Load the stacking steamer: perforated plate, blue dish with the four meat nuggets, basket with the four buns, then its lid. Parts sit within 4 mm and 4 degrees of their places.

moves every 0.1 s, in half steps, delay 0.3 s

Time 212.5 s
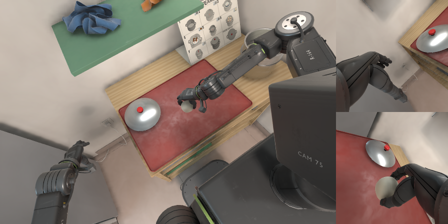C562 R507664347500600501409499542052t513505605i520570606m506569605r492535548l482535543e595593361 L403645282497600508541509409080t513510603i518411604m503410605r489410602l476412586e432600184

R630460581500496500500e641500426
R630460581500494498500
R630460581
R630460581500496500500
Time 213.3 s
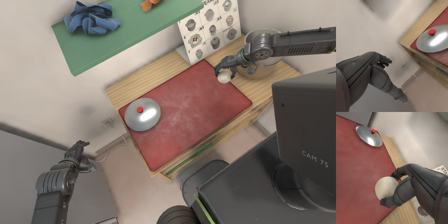C562 R552650376500600500407499537052t513505605i520570606m506569605r492535548l482535543e641592337 L403645282497600508541509409080t513510603i518411604m503410605r489410602l476412586e432600185

R630460579500496498500
R630460579500494498500
R628468579
R622480578500496500500
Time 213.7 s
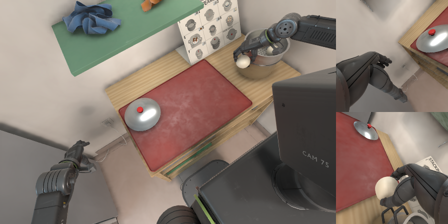C562 R575644390500600500406500534052t513505605i520570606m506569605r492535548l482535543e647595329 L403645282497600508541509409080t513510603i518411604m503410605r489410602l476412586e432600185

R602512565
R579544550500498498500
R551570529
R529578517
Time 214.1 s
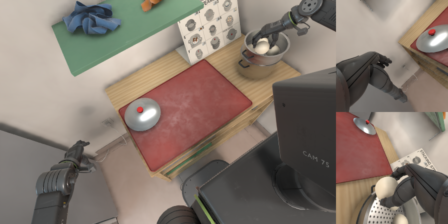C562 R596640404499600500405499532052t513505605i520570606m506569605r492535548l482535543e646594330 L403645282496600508541509409080t513510603i518411604m503410605r489410602l476412586e432600185

R513570505
R506556501
R502534498
hold
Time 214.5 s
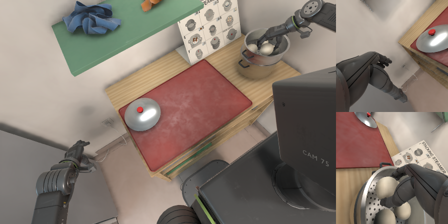C562 R603653408500600500405500531052t513505605i520570606m506569605r492535548l482535543e643594334 L403645282496600508541509409080t513510603i518411604m503410605r489410602l476412586e432600185

R500502498
hold
hold
hold
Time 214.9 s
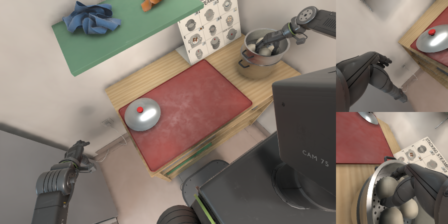C562 R603658408500600500405500531052t513505605i520570606m506569605r492535548l482535543e643595334 L403645282496600508541509409080t513510603i518411604m503410605r489410602l476412586e432600185

hold
R498498498
hold
Rt499514499i501494499m499493498r500501499l500500499
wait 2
R498512498
R498524498
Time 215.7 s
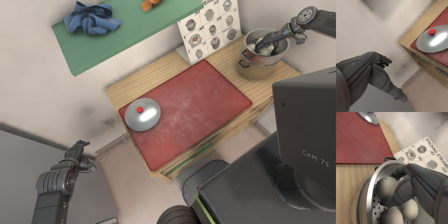C562 R602658408500600500405500531051t512505605i521570605m505569605r492536547l482535543e643595334 L403645282496600508541509409080t513510603i518411604m503410605r489410602l476412586e432600185

R500532498t502514499m500493499
R500528498
R501518496
hold
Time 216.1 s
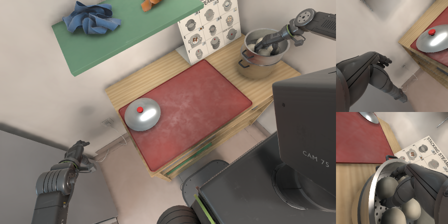C562 R602661408500600500405500531051t512505605i521570605m505569605r492536547l482535542e642595335 L403645282496600508541509409080t513510603i518411604m503410605r489410602l476412586e432600185

hold
hold
Rt501510500i499496500m500495499
Rt500503500i500499500m500498500
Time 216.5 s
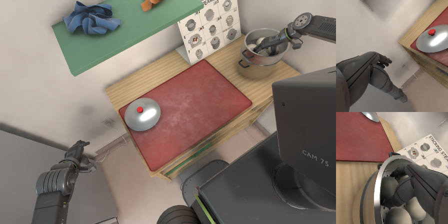C562 R602664408500600500405500531051t513506604i521570605m505569605r492536547l482535542e642595336 L403645282496600508541509409080t513510603i518411604m503410605r489410602l476412586e432600185

Rt500499500i500501500m500501500
Rt500499500i500501500
Rt500498500i500502500m500502500
Rt500498500i500503500m500503500
Rt500497500i500504500m500504500
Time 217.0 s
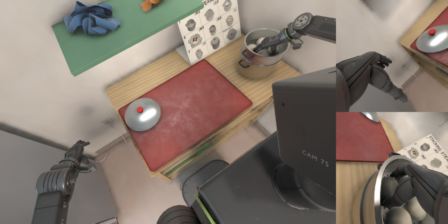C562 R602664408500600500405500531054t513504604i521571605m505570605r492536547l482535542e642595336 L403645282496600508541509409080t513510603i518411604m503410605r489410602l476412586e432600185

Rt500499500i500504500m500505500r500498502l500500502
Rr500498505l500499502
Ri499501500r500499504l501498505
Rr500500503l500499503
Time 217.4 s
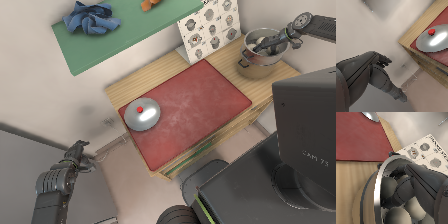C562 R602664408500600500405500531060t513502604i521574605m505573605r492536547l482535542e642595336 L403645282496600508541509409080t513510603i518411604m503410605r489410602l476412586e432600185

R500492498r500501504
R500482498l500500501
R500466498l500500501
R500454498
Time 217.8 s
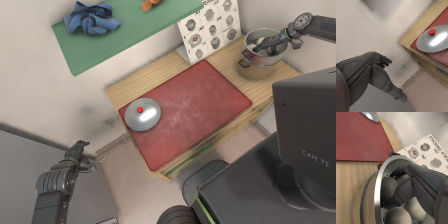C562 R602664408500600500405500531062t513502604i520576605m505576605r492534551l482533547e642595336 L403645282496600508541509409080t513510603i518411604m503410605r489410602l476412586e432600185

R500448498r500499501l500500501
R500452498l501499503
R500466498
Rl501500502
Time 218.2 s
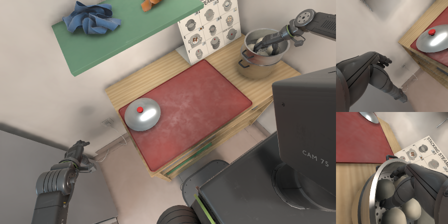C562 R602658408500600500405500531062t513502604i520576605m505576605r492535554l481533548e643595334 L403645282496600508541509409080t513510603i518411604m503410605r489410602l476412586e432600185

hold
hold
R498478498
R491456496
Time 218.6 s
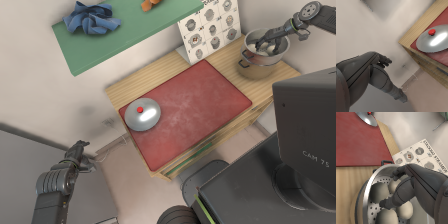C562 R602653408500600500405500531062t513502604i520576605m505576605r492534555l482533550e644594333 L403645282496600508541509409080t513510603i518411604m503410605r489410602l476412586e432600185

R468436487
R442436477500502500500
R405460465500504500500
R379490455
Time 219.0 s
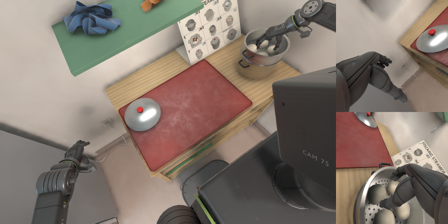C562 R601647408500600500405500531062t513502604i520576605m505576605r492534555l482533550e644594332 L403645282496600508541509409080t513510603i518411604m503410605r489410602l476412586e432600185

R362514449500504500500
R354522448500504502500
R354526446e465486539 Le498500500
R352528445500504502500
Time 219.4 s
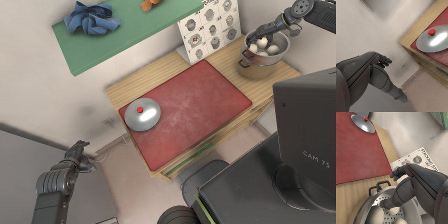C562 R581643401501600500406501533062t513502604i520576605m505576605r492534555l482533550e644594333 L403645282496600508541509409080t513510603i518411604m503410605r489410602l476412586e432600185

R354528446
R355530444500504502500
R355528444e414480565
R355528444502504502500
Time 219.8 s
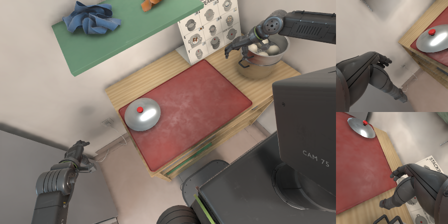C562 R555648392501600500407501536062t513502604i520576605m505576605r492534555l482533550e636591341 L403645282496600508541509409080t513510603i518411604m503410605r489410602l476412586e432600185

R354528446502504502500
R352530445502504502500
R352528445500504502500
R354530446500504502500e360512543
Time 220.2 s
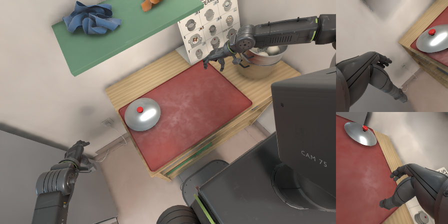C562 R530653382501600500408501538062t513502604i520576605m505576605r492534555l482533550e620588353 L403645282496600508541509409080t513510603i518411604m503410605r489410602l476412586e432600185

R354530446500504502500e354514532
R354530446502504502500
R354530448502504502500
R354528448502504502500
